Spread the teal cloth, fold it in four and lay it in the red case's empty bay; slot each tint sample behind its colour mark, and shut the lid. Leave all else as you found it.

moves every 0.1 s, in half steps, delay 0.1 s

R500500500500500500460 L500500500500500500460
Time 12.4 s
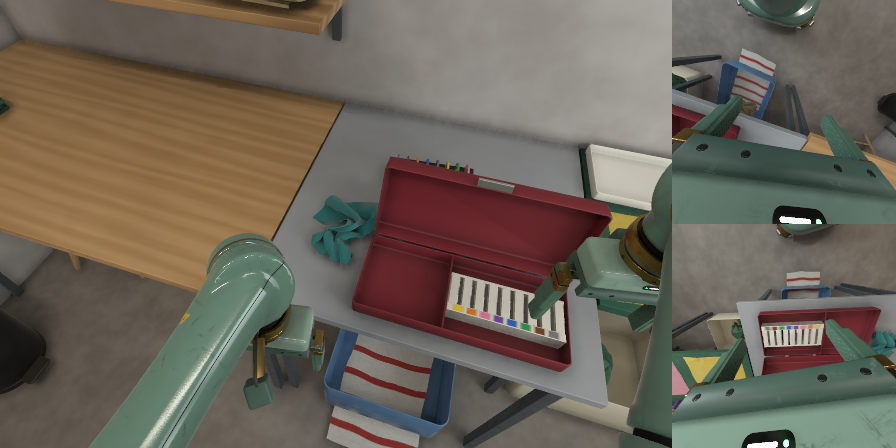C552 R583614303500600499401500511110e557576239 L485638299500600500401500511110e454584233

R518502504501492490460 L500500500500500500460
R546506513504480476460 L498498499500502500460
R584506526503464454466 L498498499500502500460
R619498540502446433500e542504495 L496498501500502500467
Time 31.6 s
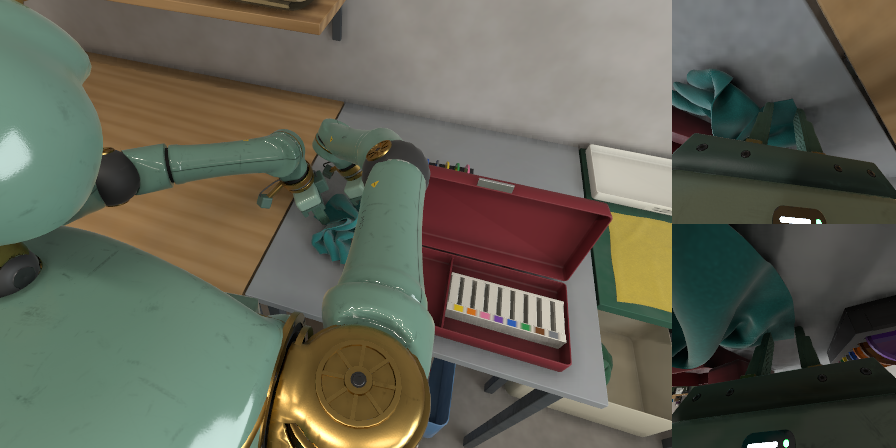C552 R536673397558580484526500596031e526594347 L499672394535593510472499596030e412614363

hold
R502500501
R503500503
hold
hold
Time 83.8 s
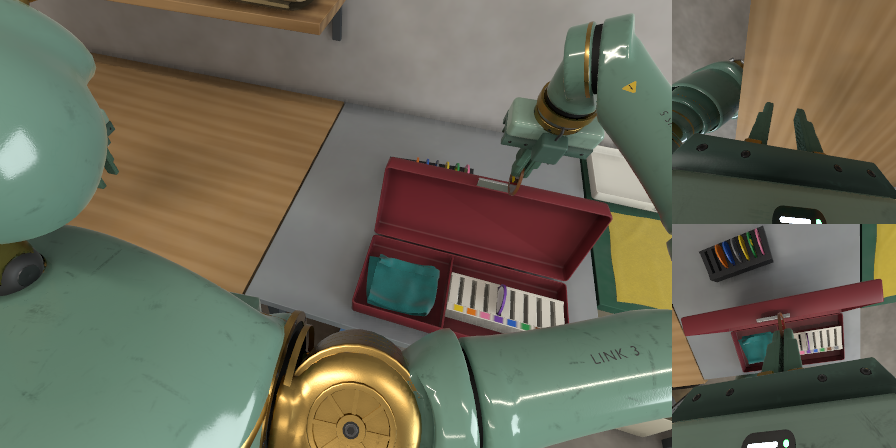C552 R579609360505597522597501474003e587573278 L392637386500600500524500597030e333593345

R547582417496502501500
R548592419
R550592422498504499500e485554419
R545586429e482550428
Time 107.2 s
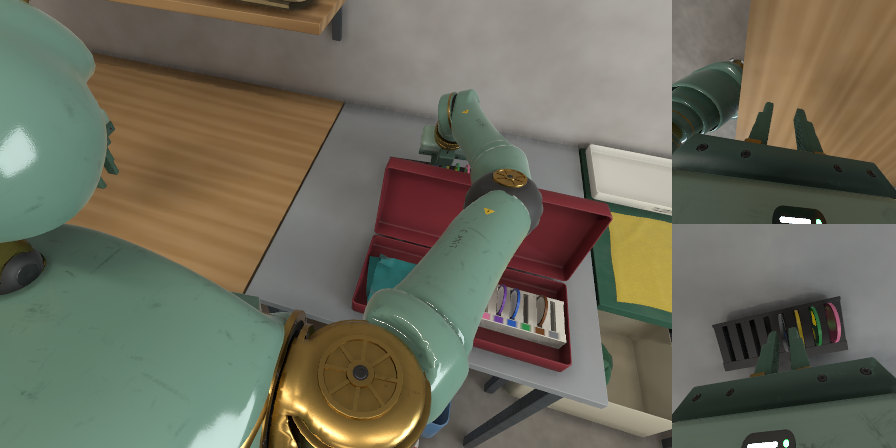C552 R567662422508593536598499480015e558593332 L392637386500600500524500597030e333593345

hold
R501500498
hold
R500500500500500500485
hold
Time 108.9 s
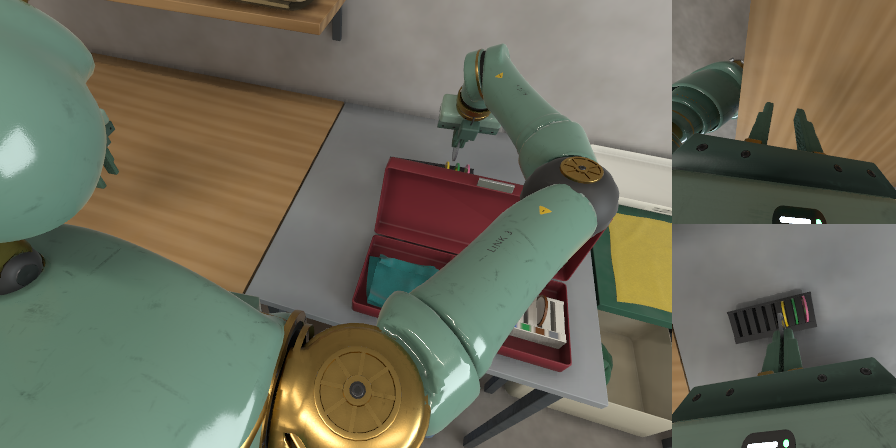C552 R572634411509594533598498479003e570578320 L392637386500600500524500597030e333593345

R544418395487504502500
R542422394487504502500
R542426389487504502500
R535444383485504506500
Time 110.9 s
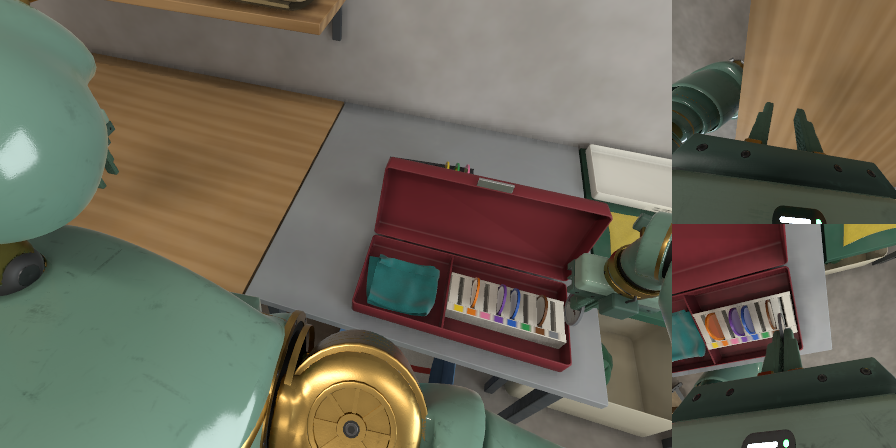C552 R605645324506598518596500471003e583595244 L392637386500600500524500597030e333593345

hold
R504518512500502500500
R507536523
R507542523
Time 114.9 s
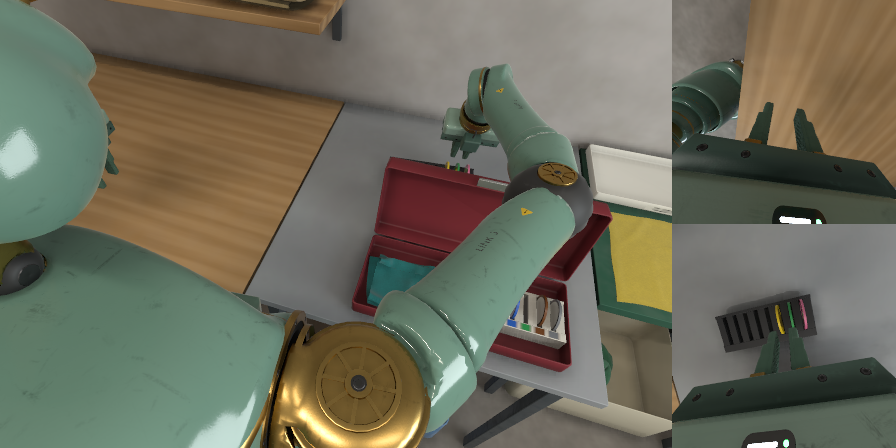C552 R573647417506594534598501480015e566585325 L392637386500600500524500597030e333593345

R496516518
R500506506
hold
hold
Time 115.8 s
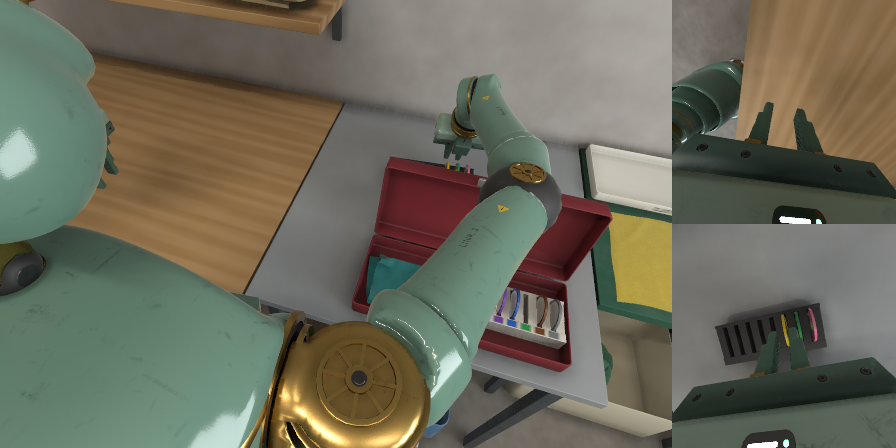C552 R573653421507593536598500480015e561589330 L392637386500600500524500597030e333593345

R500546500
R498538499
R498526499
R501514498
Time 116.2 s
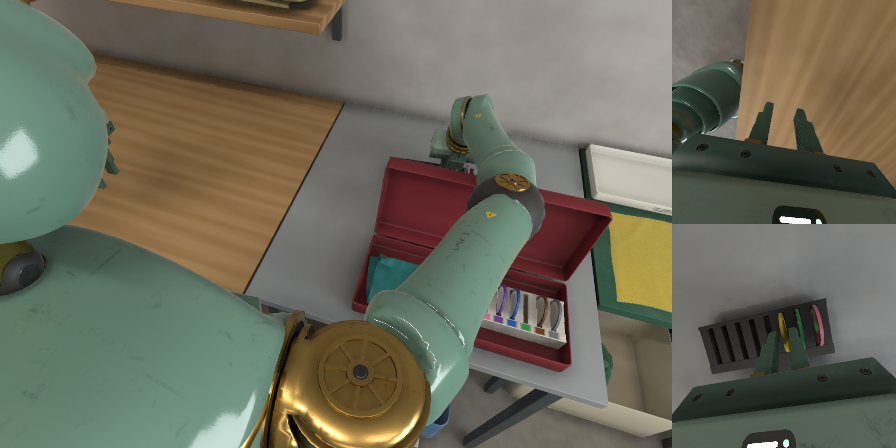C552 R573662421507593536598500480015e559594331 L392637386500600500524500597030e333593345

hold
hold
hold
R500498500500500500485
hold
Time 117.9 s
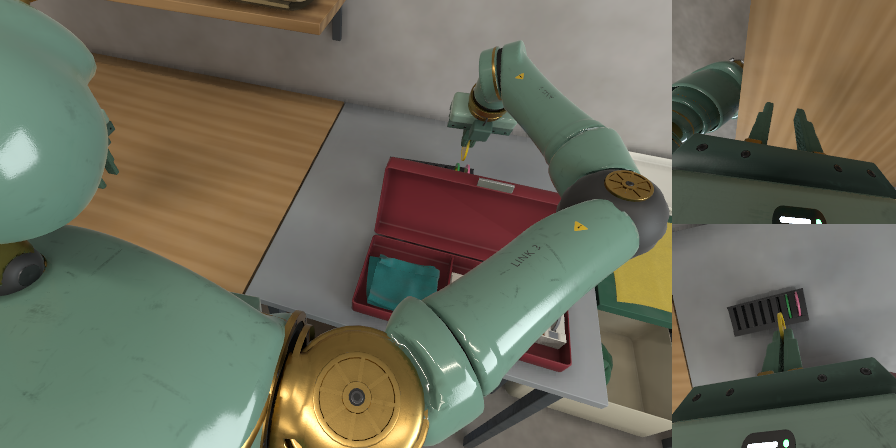C552 R573628404508592538598500479003e575576314 L392637386500600500524500597030e333593345

R496414393
R493420390495502503500
R486442385491506503500
R474474377486510504500
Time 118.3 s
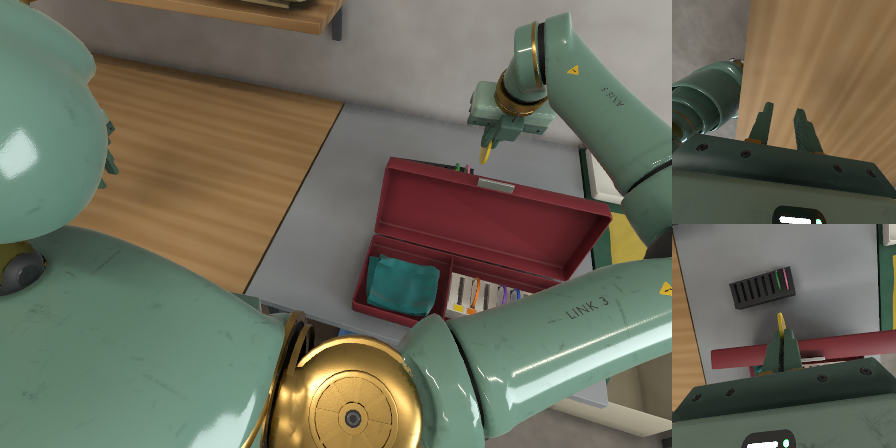C552 R571609381508593537597501477003e583570293 L392637386500600500524500597030e333593345

R472516383484510503500
R478558396484506503500
R487590407486504504500
R493606415488502504500
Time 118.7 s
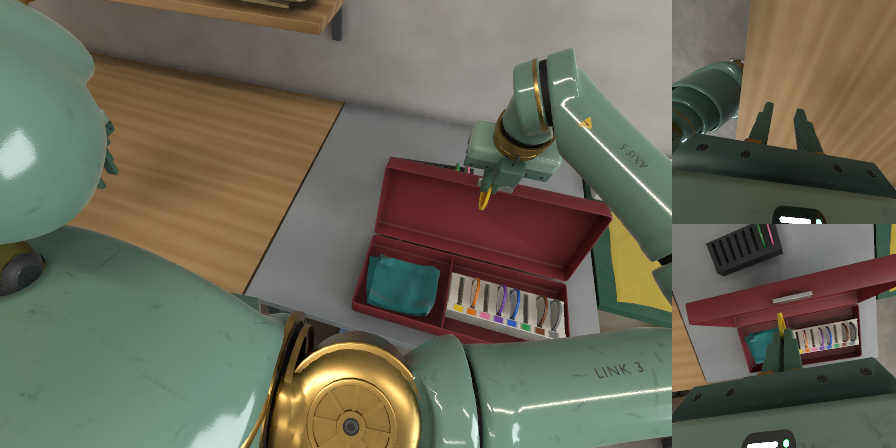C552 R566616357508596527596500472003e587575277 L392637386500600500524500597030e333593345

R493610422491502503500
R494600430491502503500
R496580444
R497556459496500501500
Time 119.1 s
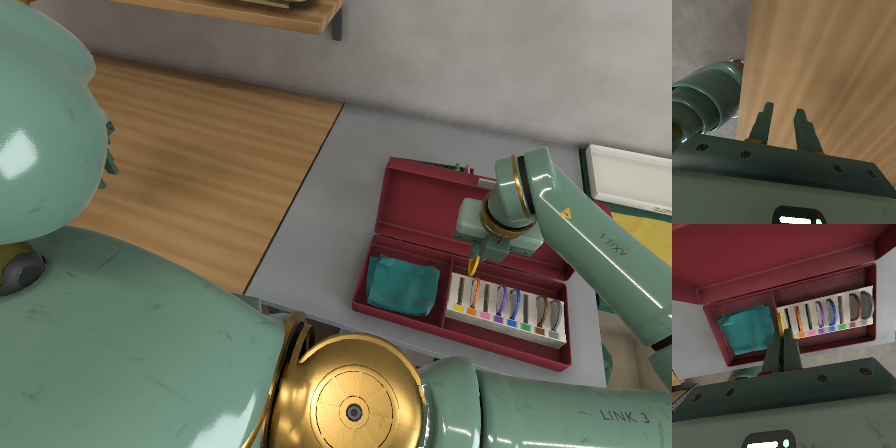C552 R565639340506598520595500470003e588584263 L392637386500600500524500597030e333593345

R498532476
R499514489
hold
hold
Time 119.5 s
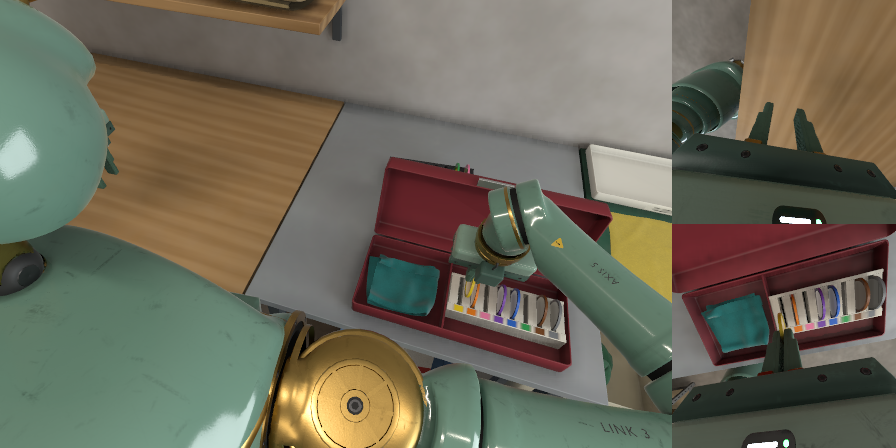C552 R565645336506598519595500470003e587586258 L392637386500600500524500597030e333593345

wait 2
R502518511
R508536522499500502500
R508542522
R505542516
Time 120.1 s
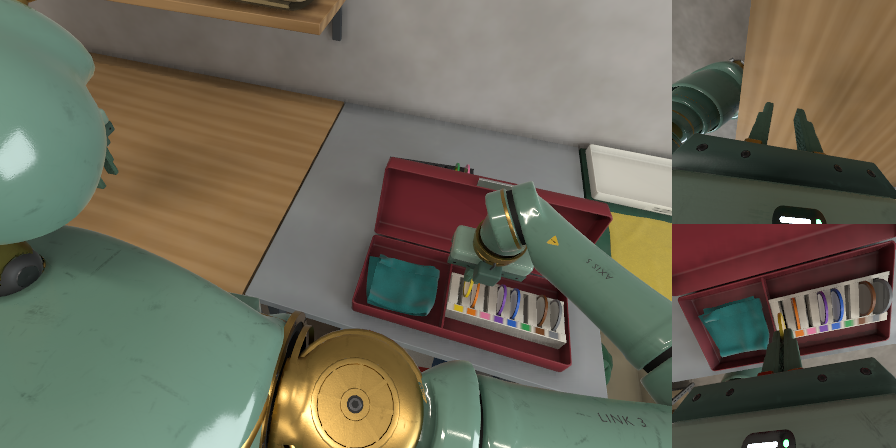C552 R566649338506598518595500470003e588585261 L392637386500600500524500597030e333593345

R501542509
R499540502
R500534500
R500528500
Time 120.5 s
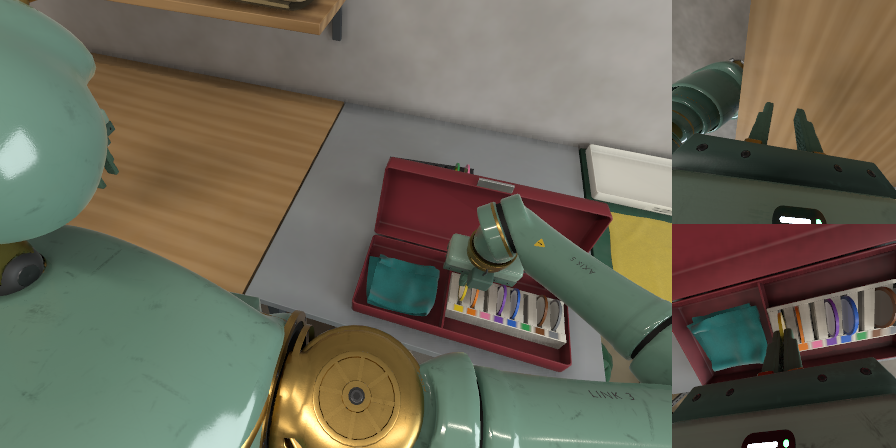C552 R566659341505598518595500470003e588586265 L392637386500600500524500597030e333593345

R501516498
R501504498
hold
hold
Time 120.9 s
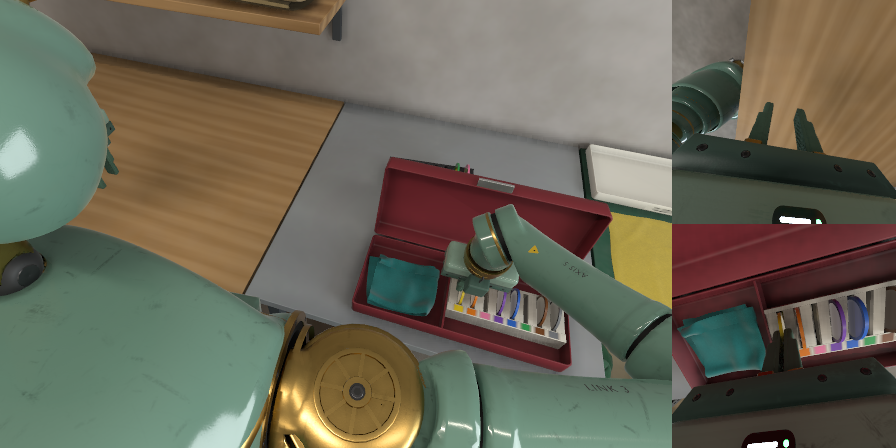C552 R566663341505598519595500470003e588586266 L392637386500600500524500597030e333593345

R499500497500500500514
R499500497500500500512
R500500500
hold
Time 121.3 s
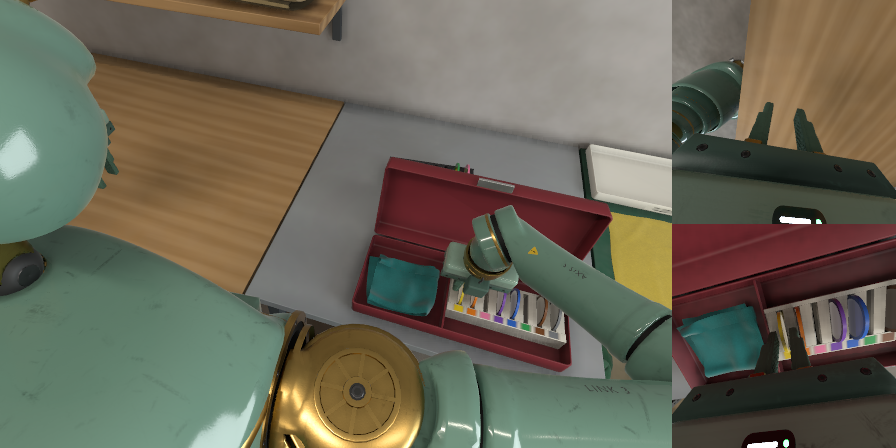C552 R566663341505598519595500470015e588586266 L392637386500600500524500597030e333593345

R500482500
R501454498
R501430504
R505418516501500498500
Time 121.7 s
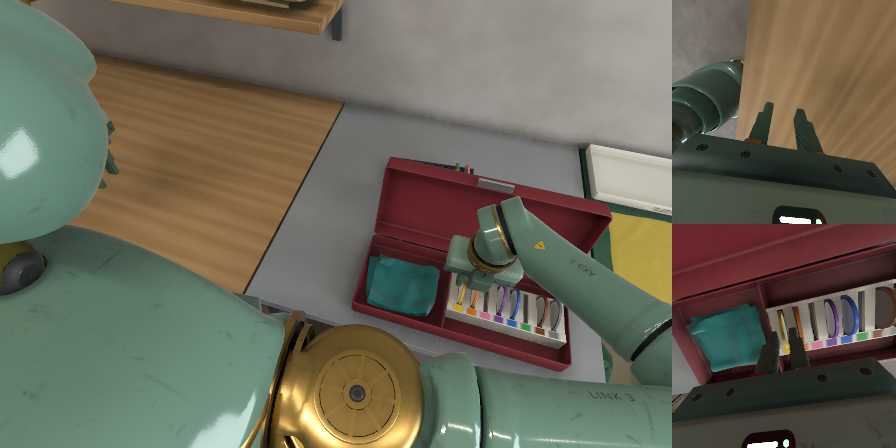C552 R566656341505598519595501470015e588586265 L392637386500600500524500597030e333593345

R513408536503498497500
R519400557505498497500
R522394571505498497500
R523392575505498497500
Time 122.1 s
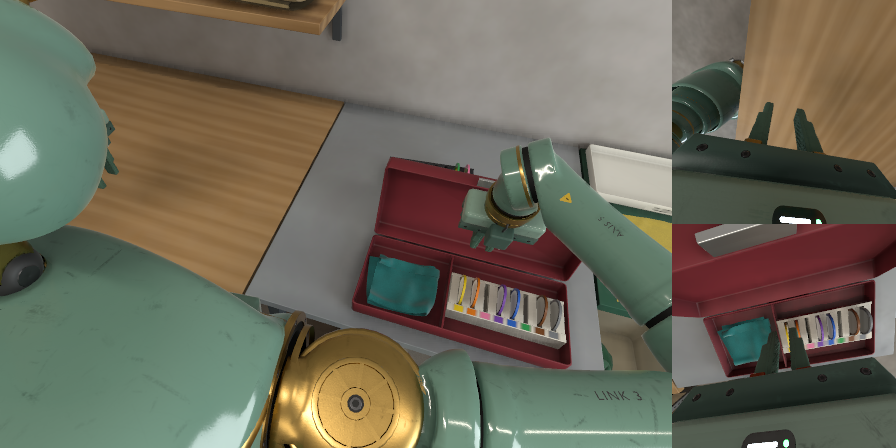C552 R570635350507597522596500471015e588583268 L392637386500600500524500597030e333593345

R525408582507496498500e495462566
R527434594509496497500e491464571
R526470604511498498500e485474575
R523510613511498499500
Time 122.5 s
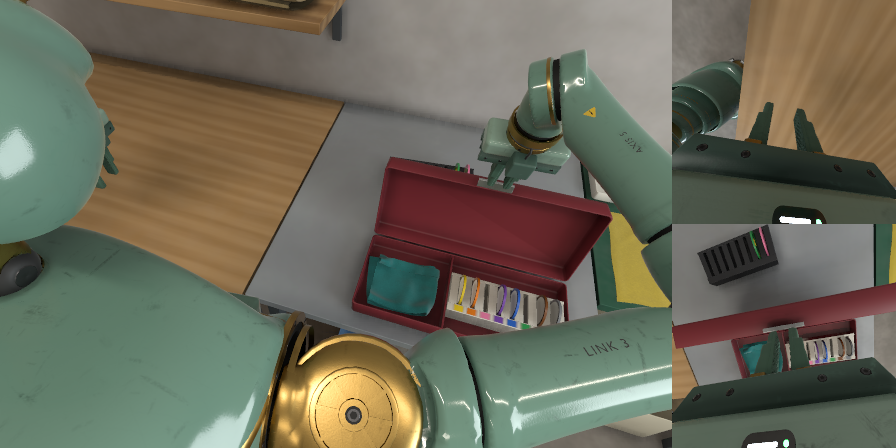C552 R575618370507596527596500474015e587575283 L392637386500600500524500597030e333593345

R518544616511496498500
R510570609511496498500
R503582602509496497500
R502586600510496495500
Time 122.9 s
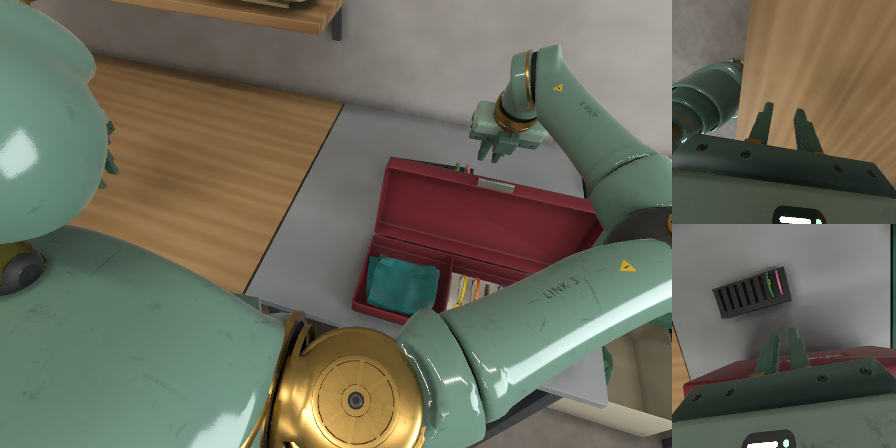C552 R578629394506594533597502476015e581576302 L392637386500600500524500597030e333593345

R502584596510496495500
R500576587508498496500
R502562570508498496500
R500544549
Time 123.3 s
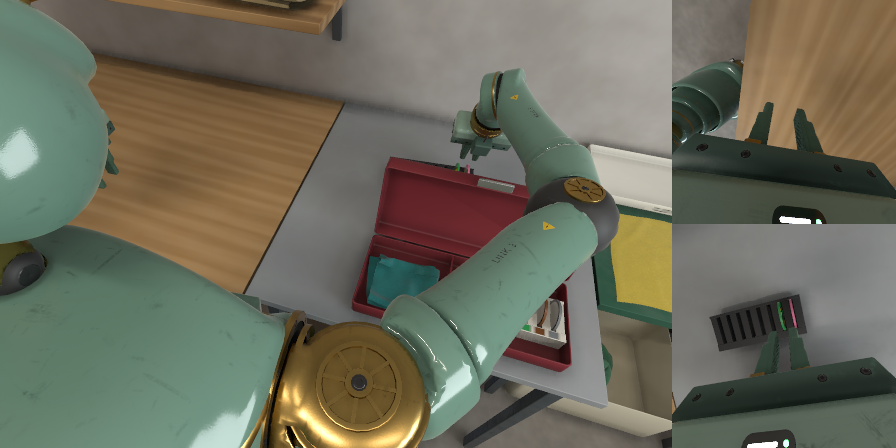C552 R578646414507592537598501479015e571585320 L392637386500600500524500597030e333593345

R502526526
R502512511
hold
hold
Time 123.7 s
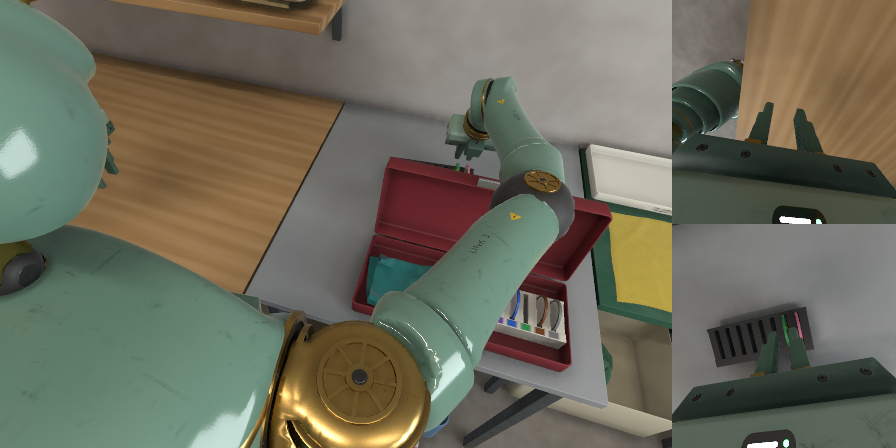C552 R579650420508592539598500479015e564589327 L392637386500600500524500597030e333593345

hold
hold
R500518500
R500536500
R498546499500498500500
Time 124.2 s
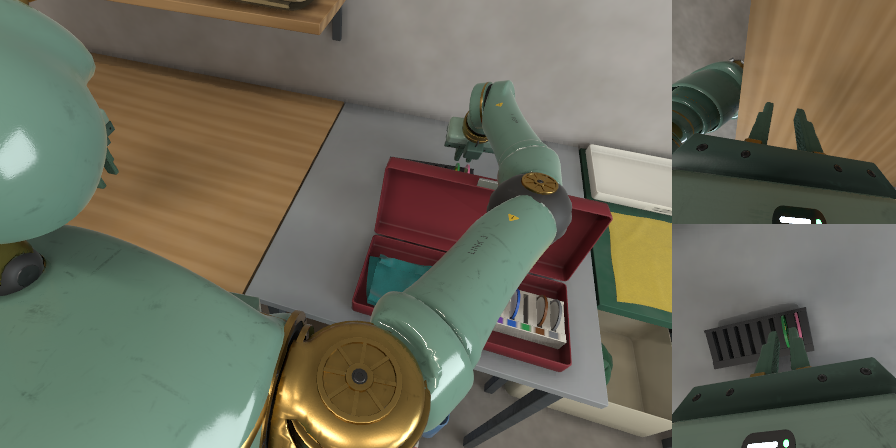C552 R579653420508592539598500479015e564590327 L392637386500600500524500597030e333593345

R498546499
R499540497
R501526498
R500512500
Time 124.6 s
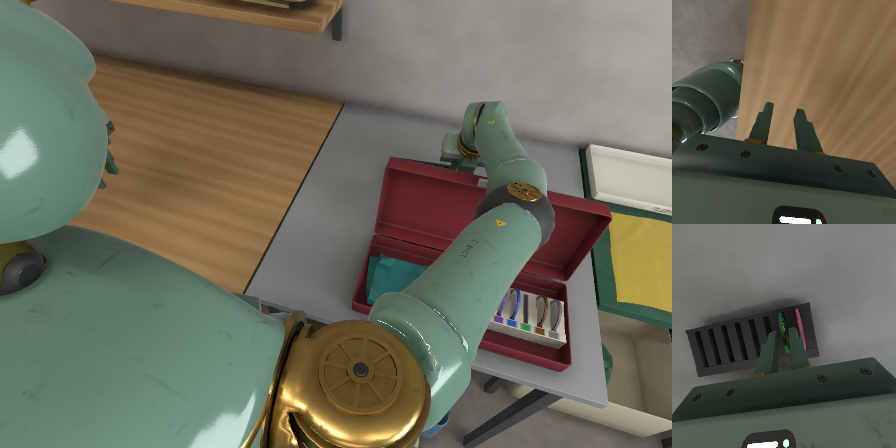C552 R578663420508592539598500480015e562596328 L392637386500600500524500597030e333593345

hold
hold
hold
R501500498502500501485
hold
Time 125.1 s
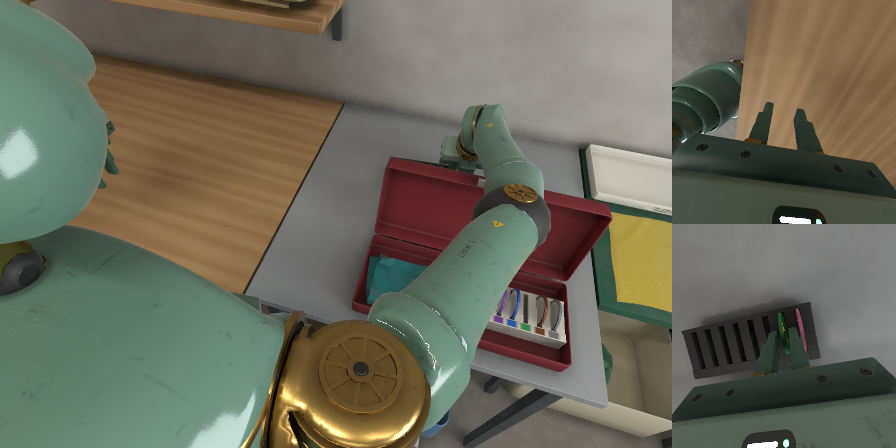C552 R578664420508591540598500480015e561597329 L392637386500600500524500597030e333593345

hold
hold
R500486500
R500464500
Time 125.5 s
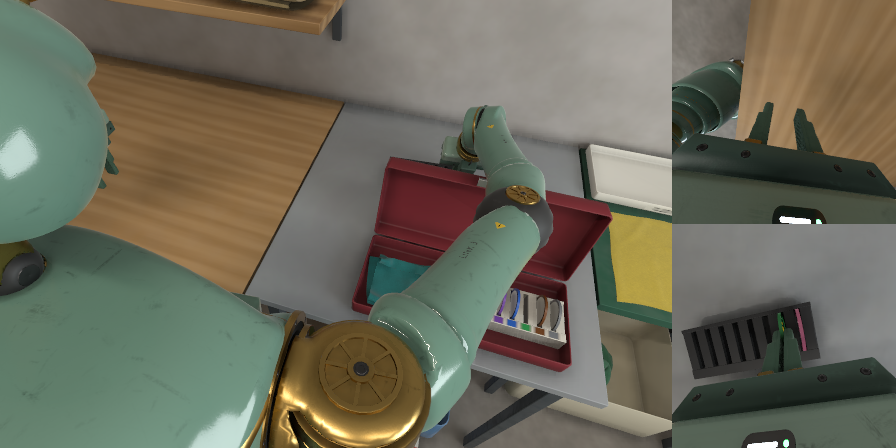C552 R579664420508591540598500480003e562597328 L392637386500600500524500597030e333593345

R499442497
R499426497
R501416485498500499500
R506410462496500501500
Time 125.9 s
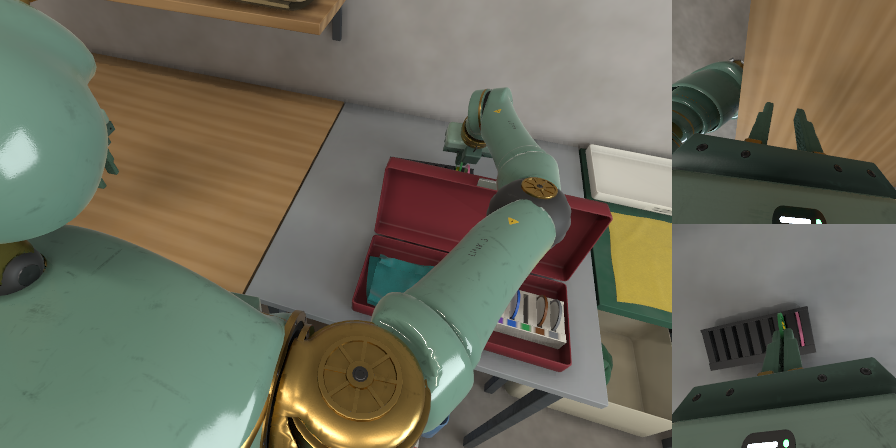C552 R578652420508591541598500480003e564591327 L392637386500600500524500597030e333593345

R509406436495502503500
R512412413493504502500
R512416401491504501500
R514416397491504503500
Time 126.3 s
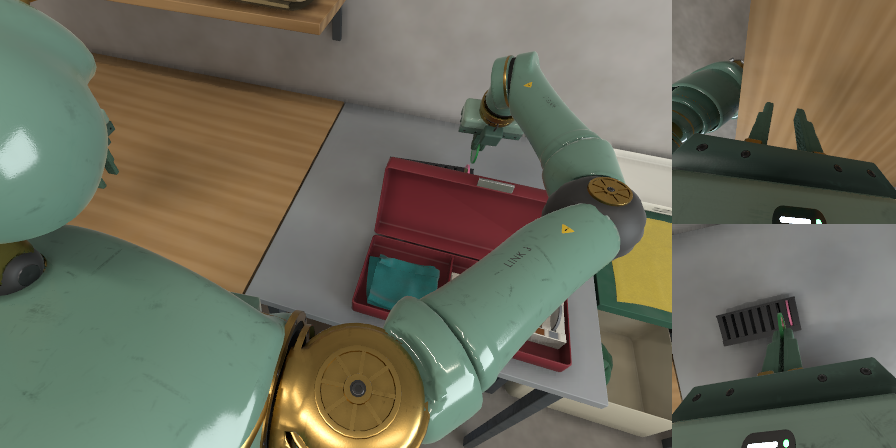C552 R580633407509592538598500479003e575580314 L392637386500600500524500597030e333593345

R514416397491504503500
R514416397491504503500
R513430393491504503500
R514450384490502505500
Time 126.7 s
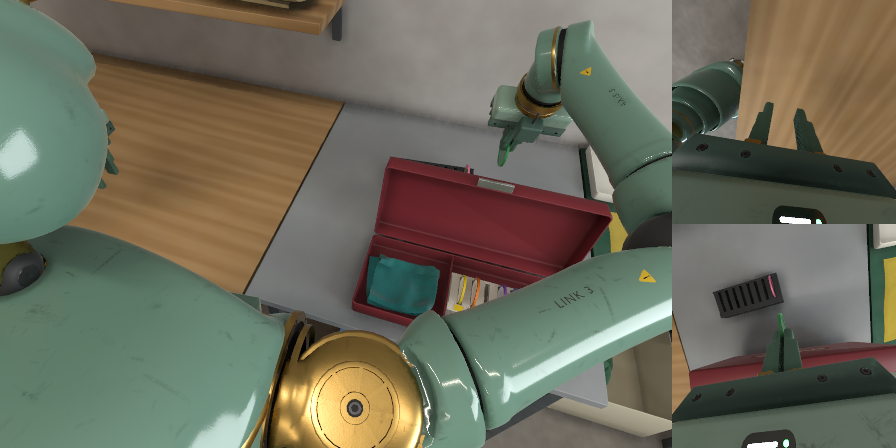C552 R583614386508594533597500476003e583572296 L392637386500600500524500597030e333593345

R513478380490502505500
R515508381491502503500
R516544391491500503500
R517574405491502503500
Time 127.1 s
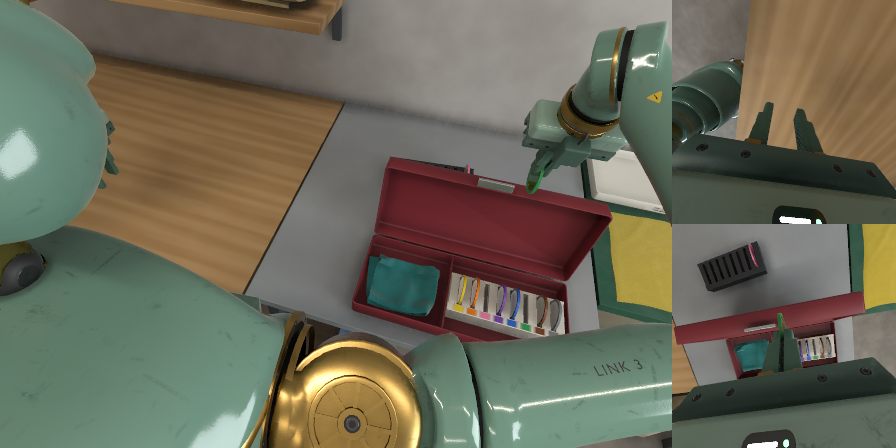C552 R586609360507596528596501474003e588575276 L392637386500600500524500597030e333593345

R519592413491502501500
R519602418493502502500
R517598424495504503500e484542427
R517586432496504501500e481540437
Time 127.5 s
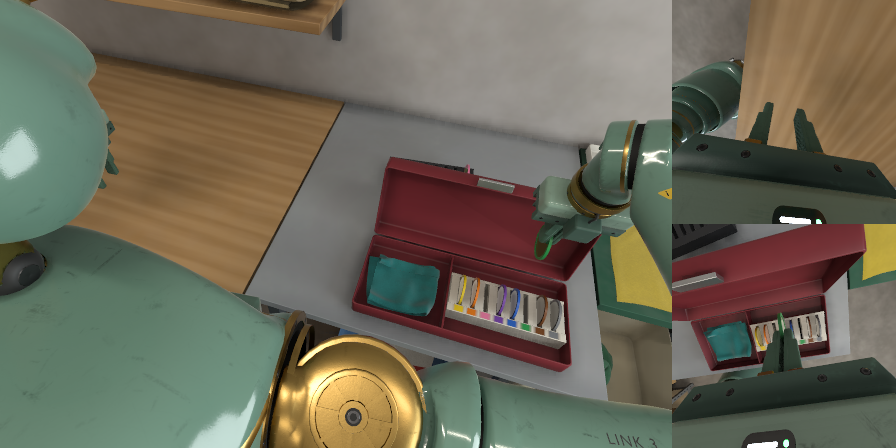C552 R590628341506597522596500473003e587585257 L392637386500600500524500597030e333593345

R514570446e483530450
R509548461497502501500e488516466
R504528476
R503512491498500499500
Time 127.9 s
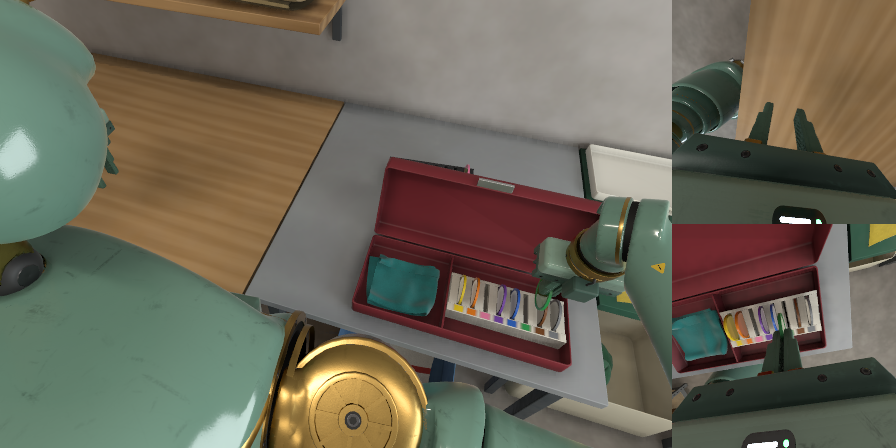C552 R593644328505598519596501470003e584592246 L392637386500600500524499597030e333593345

hold
hold
hold
hold
R502516511
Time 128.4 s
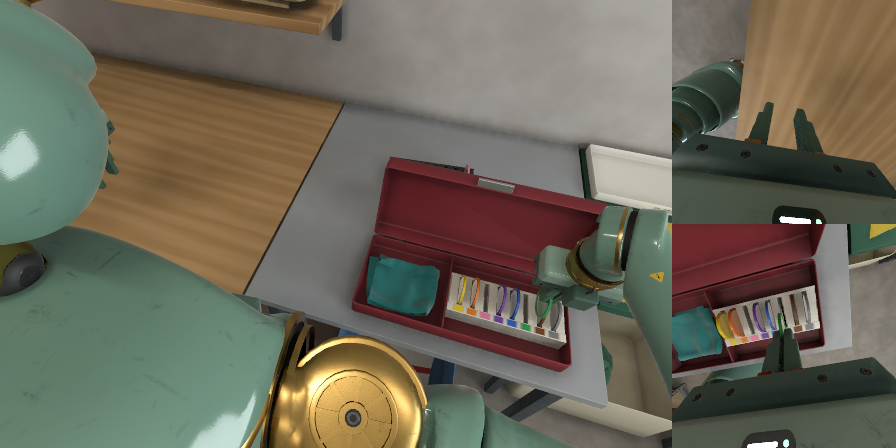C552 R594645327506598518596500470003e583592245 L392637386500600500524500597030e333593345

R507536523
R507544523
R505542516
R502540507
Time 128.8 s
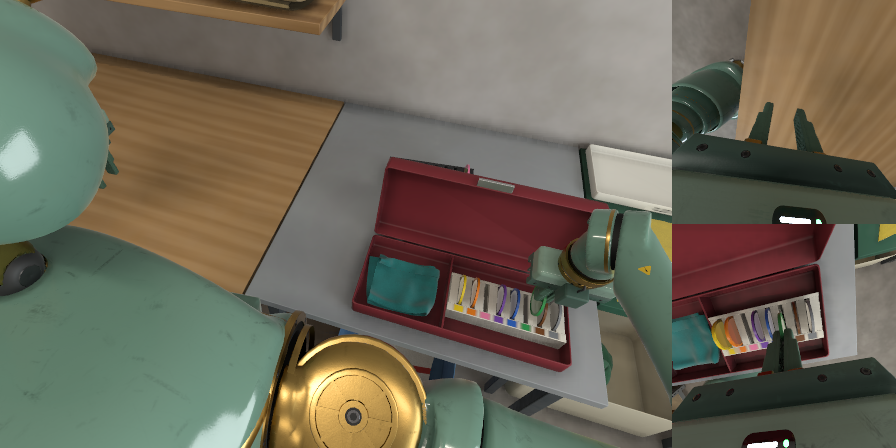C552 R595652331506598518596500470003e585591249 L392637386500600500524500597030e333593345

R499540502
R500534500
R500528500
R501516498
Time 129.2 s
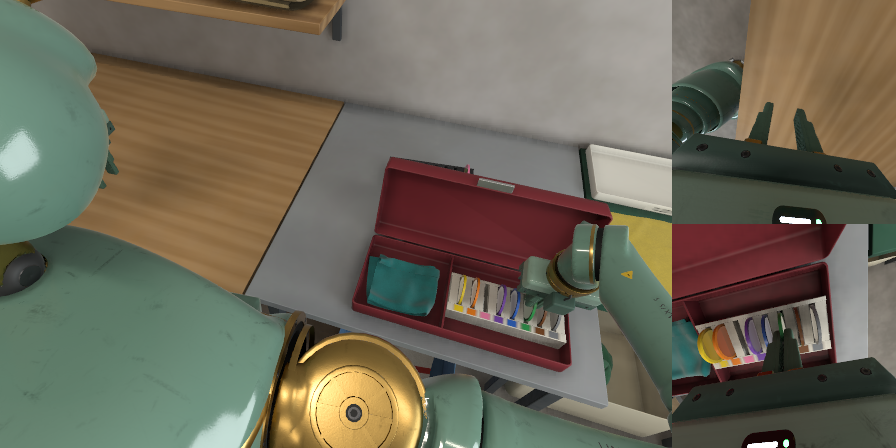C552 R595660332506598518596500470003e586590252 L392637386500600500524500597030e333593345

hold
hold
hold
R500500500500500500515
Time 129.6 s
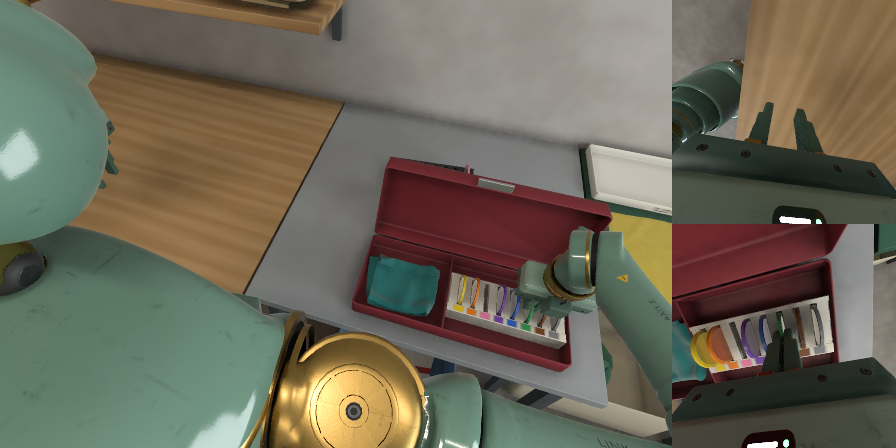C552 R595663332506598519595500470003e586590252 L392637386500600500524500597030e333593345

R500500500500500500512
hold
hold
R499482497
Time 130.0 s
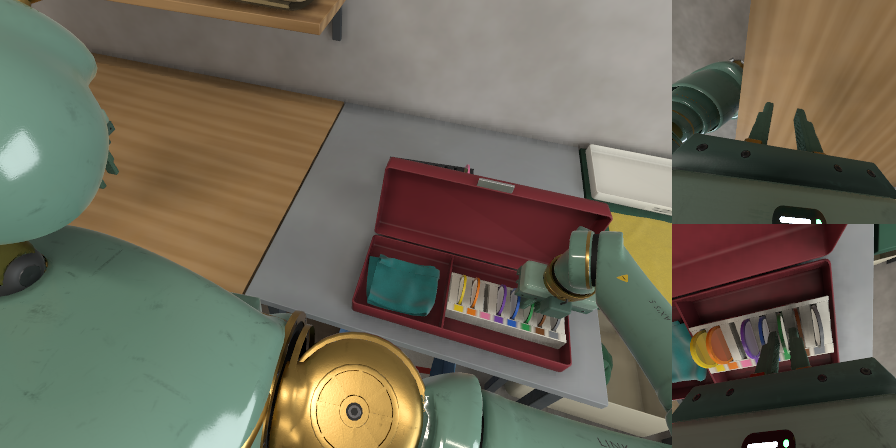C552 R595663332506598519595500470015e586590252 L392637386500600500524500597030e333593345

R499452497
R497428508501500498500
R494416525503500499500
R490406549505498497500
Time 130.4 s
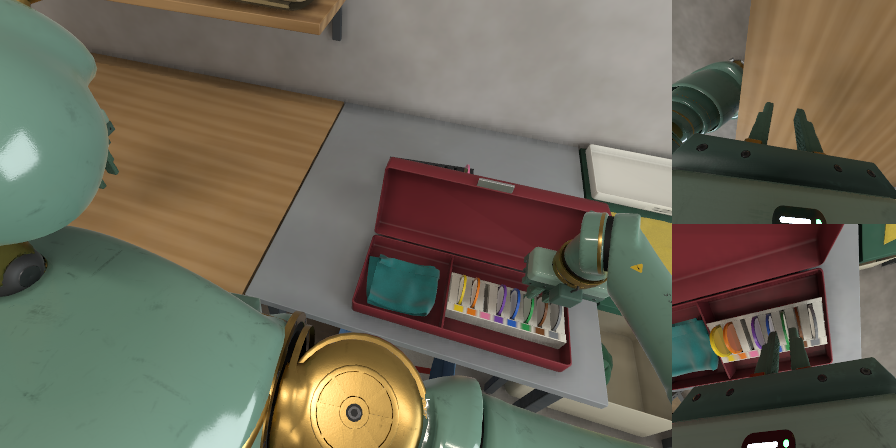C552 R595651333506598519595500470015e585590251 L392637386500600500524500597030e333593345

R485400571508498496500
R480396584510500495500
R477396587510498495500
R481408593512498496500
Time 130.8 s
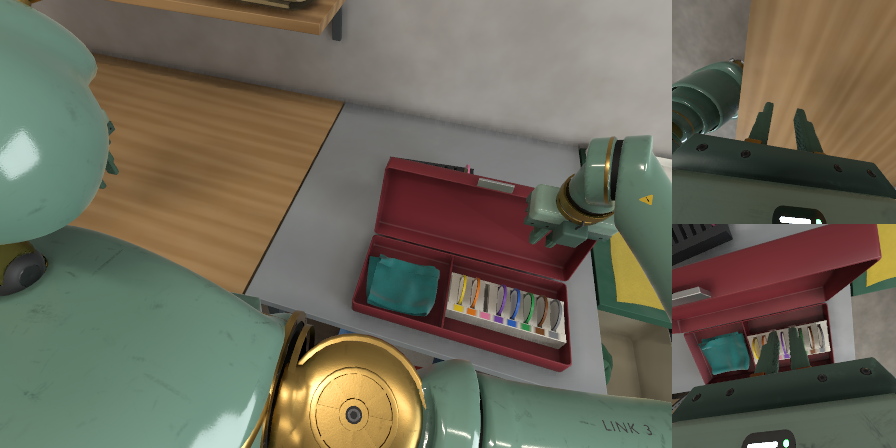C552 R591629349509596526596499471015e588584261 L392637386500600500524500597030e333593345

R485430601514496496500e498454580 Le502500501
R491466609513494498500
R498504620515492501500
R499544622513492500500
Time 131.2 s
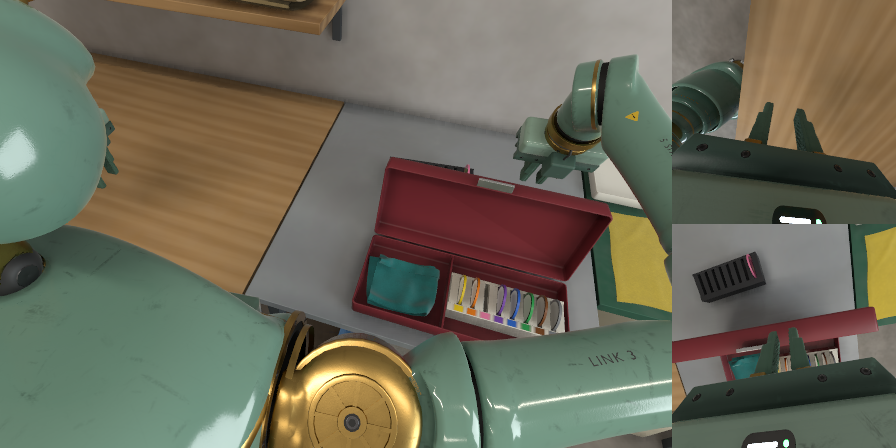C552 R588617373509593535597500475015e587575279 L392637386500600501524499597030e333593345

R495568614511494499500
R491582609509496499500
R488586604507498498500
R488584599506498496500
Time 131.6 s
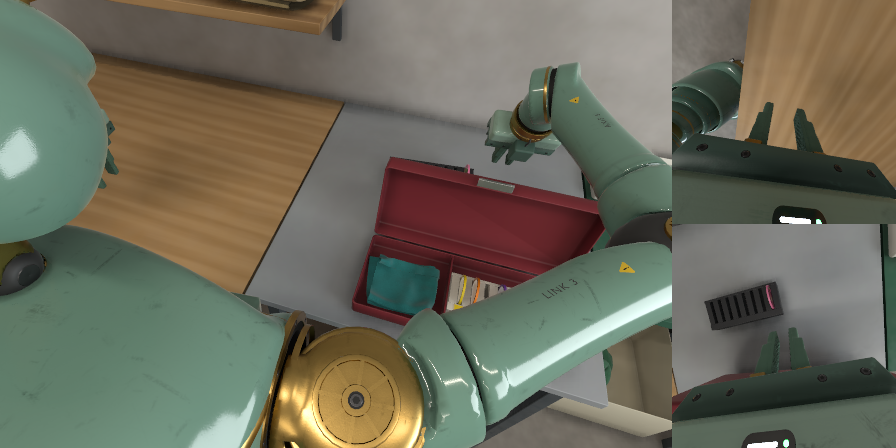C552 R587633398507591540598501479015e582577301 L392637386500600500524500597030e333593345

R490578592506498496500
R494564574
R496544549
R499526527503498497500
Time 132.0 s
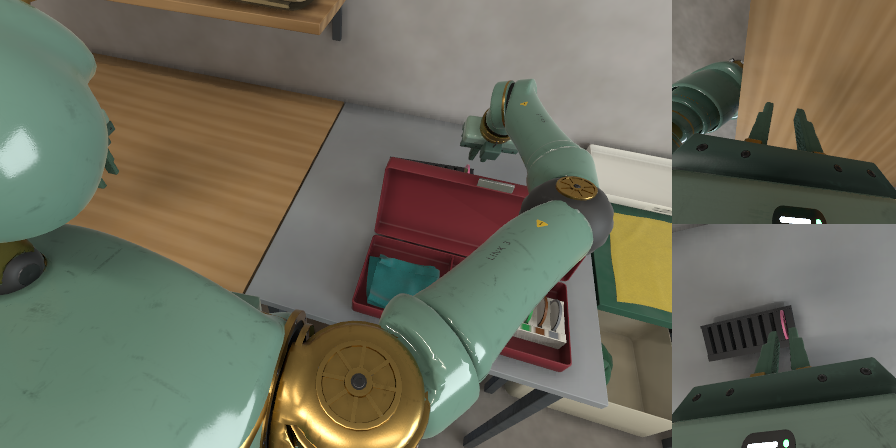C552 R584648416508590542598501480015e570586321 L392637386500600500524500597030e333593345

R502512511
hold
hold
hold
hold
